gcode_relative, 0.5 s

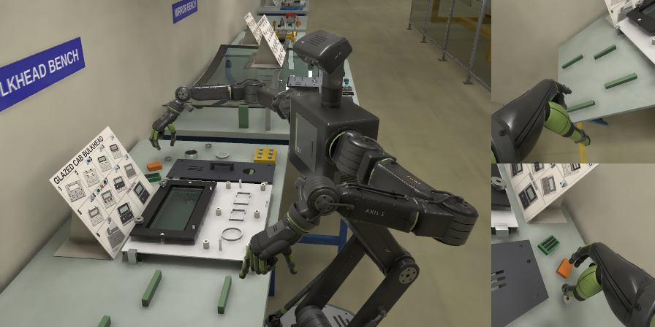R 478 -561 104, 0 0 -100, 97 24 0, 45, tips 15 17 124, 24 77 126, 6 77 125, -10 40 66, -21 39 60. L 375 441 195, 0 -1 -100, -98 18 0, 69, tips 15 11 123, 15 -103 125, 6 -43 74, -10 -40 66, -22 -39 60. Base. Camera 642 1200 846, -25 -87 -43, -96 28 -1

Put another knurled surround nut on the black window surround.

T1 G91 G1 X-12.9 Y-62.0 Z-50.3 A-0.2 B-0.2 C5.2 S45.5
T2 G91 G1 X0.1 Y-0.4 Z0.1 A0.0 B0.0 C0.0 S68.7
